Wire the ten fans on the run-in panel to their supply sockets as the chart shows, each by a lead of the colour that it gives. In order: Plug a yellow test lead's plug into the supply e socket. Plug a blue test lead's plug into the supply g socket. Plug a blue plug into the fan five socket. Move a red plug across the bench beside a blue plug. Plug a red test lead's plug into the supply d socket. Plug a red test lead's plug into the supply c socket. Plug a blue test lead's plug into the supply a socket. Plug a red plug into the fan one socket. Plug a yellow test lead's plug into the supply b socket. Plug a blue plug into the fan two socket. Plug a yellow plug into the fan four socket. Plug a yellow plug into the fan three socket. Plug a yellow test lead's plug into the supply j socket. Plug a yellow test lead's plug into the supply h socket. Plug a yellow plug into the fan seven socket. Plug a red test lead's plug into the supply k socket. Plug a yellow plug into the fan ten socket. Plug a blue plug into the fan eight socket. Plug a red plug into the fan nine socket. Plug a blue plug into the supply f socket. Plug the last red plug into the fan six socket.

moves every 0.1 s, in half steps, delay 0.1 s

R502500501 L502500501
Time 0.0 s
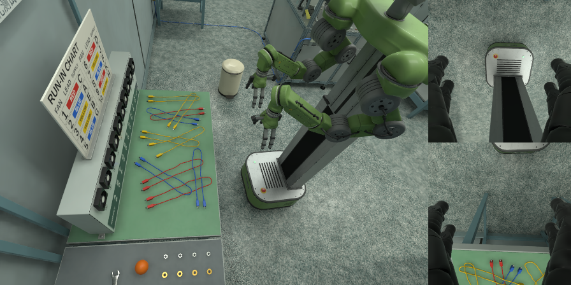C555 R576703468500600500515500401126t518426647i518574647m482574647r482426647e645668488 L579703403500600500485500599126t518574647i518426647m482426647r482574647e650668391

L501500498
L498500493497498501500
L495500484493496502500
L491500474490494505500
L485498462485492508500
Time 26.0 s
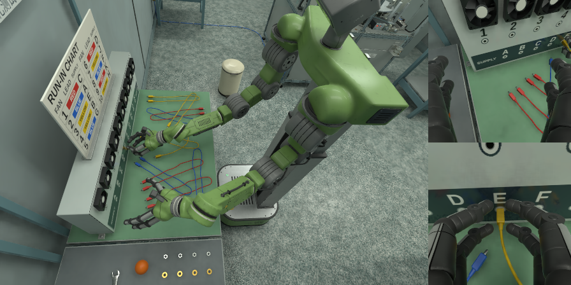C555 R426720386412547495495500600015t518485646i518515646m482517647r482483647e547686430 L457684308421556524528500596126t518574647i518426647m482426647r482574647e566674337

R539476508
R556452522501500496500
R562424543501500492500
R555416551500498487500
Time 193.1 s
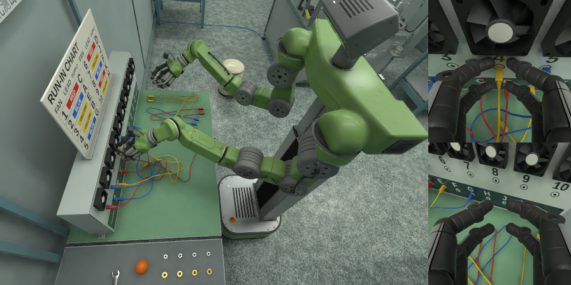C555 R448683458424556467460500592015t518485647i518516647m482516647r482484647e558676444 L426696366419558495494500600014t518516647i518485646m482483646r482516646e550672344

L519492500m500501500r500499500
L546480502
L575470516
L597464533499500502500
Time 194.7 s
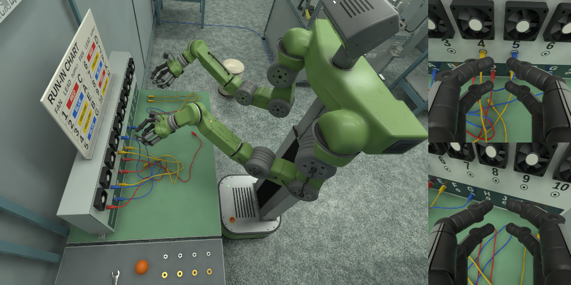C555 R447683458424556467460500592015t518485647i518516647m482516647r482484647e558676444 L444684377416555494493500600015t518516647i518485646m482484646r482516646e561674346

hold
hold
Le497514501 B500498500
B500490500
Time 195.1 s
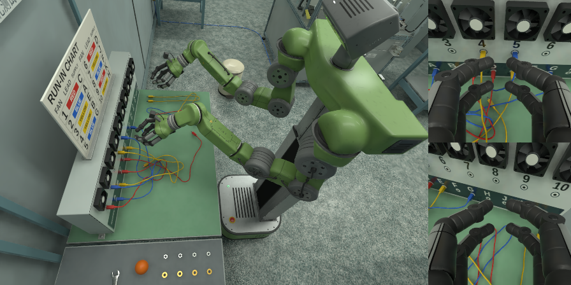C555 R448683458424556467460500592015t518485647i518516647m482516647r482484647e558676444 L444684377416554494493500600015t518516647i518485646m482484646r482516646e561675346

B500477500
Re498498499 Le496508501 B500464500
B500457499
B499457499
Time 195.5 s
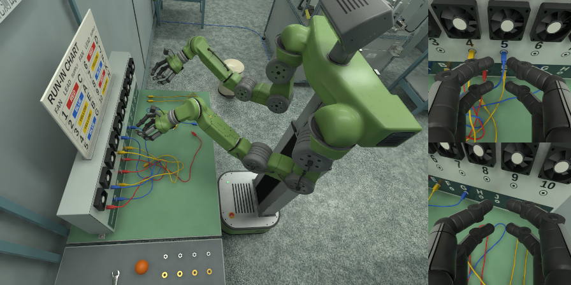C555 R447683470424556467460499592015t518485647i518516647m482516647r482484647e557676457 L443684389416554495493500600015t518516647i518485646m482484646r482516646e560676360

B499464500
B500477500
hold
hold
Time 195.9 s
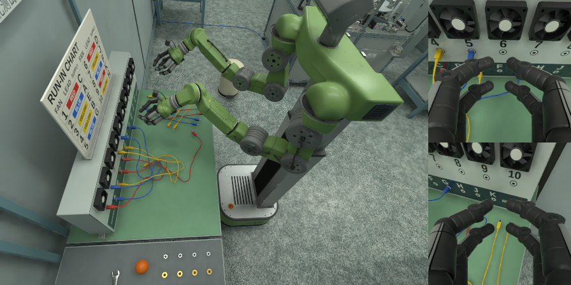C555 R446683484424556467460500592015t518485647i518516647m482516647r482484647e557676467 L442684403416554494493501600015t518516647i518485646m482484646r482516646e559676370

hold
hold
hold
hold
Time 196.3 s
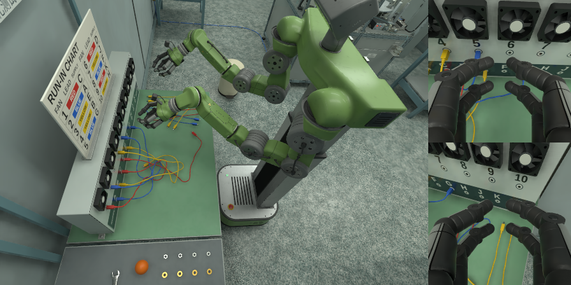C555 R446682480424556467460499592015t518485647i518516647m482516647r482484647e557676467 L442684400416554495493500600015t518516647i518485646m482484646r482516646e559676370

hold
hold
hold
hold
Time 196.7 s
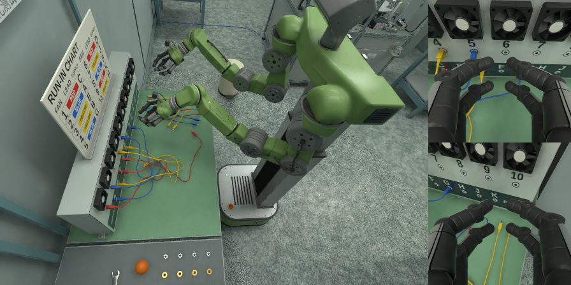C555 R446683481424556467460500592015t518485647i518516647m482516647r482484647e557676467 L442684401416554494493500600015t518516647i518485646m482484646r482516646e559676370

R498504466501500498500e499514491 L500498466500502500500e497498501
R494514433501500496500 L497498432500506500500
R488520400502500494500 L494498395501510498500
R487518378504502493500 L494494374501512498500
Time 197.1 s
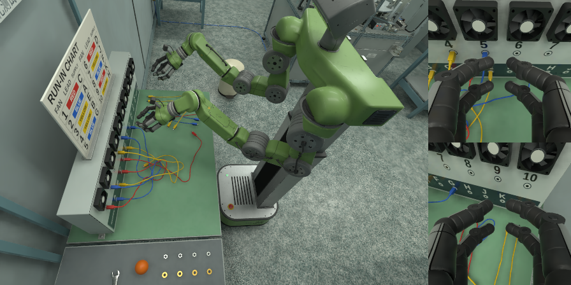C555 R444686469426558468460500592015t518485647i518516647m482516647r482484647e557679463 L441684388417555498497500600015t518516647i518485646m482484646r482516646e561677364

R490516367505502491500 L497496365501512498500
R495512366503500490500 L502498364501514498500
R501508366503500490500 L505498365500514500500
R507504368503500490500 L509498368498514499500
